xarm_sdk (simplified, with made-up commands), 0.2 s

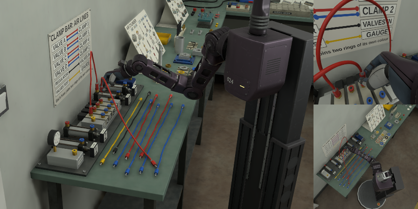R 382 -544 150, 67 5 -74, 6 -100 -1, 1, tips 13 30 104, 13 51 105, 5 38 52, -8 36 47, -17 32 46. Base. Camera 1131 990 924, -50 -74 -45, -84 55 3
arm.set_servo_cartesian([381.5, -544.0, 150.0, -178.9, -42.4, 2.4])
arm.set_gripper_position(15)
arm.move_thumb(12.6, 30.0, 103.6)
arm.move_index(13.3, 50.5, 105.2)
arm.move_middle(5.1, 37.6, 52.1)
arm.move_ring(-8.3, 36.1, 47.2)
arm.move_little(-16.7, 31.8, 45.5)
base.move(0.0, 0.0, 0.0)

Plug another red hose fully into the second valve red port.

arm.set_servo_cartesian([406.1, -543.9, 123.2, -176.7, -44.9, -2.8])
arm.set_gripper_position(1)
arm.move_thumb(14.2, 47.4, 96.6)
arm.move_index(16.2, 31.6, 97.1)
arm.move_middle(5.1, 37.6, 52.0)
arm.move_ring(-8.4, 36.3, 46.8)
arm.move_little(-16.1, 31.8, 45.8)
base.move(0.1, 0.1, 0.0)
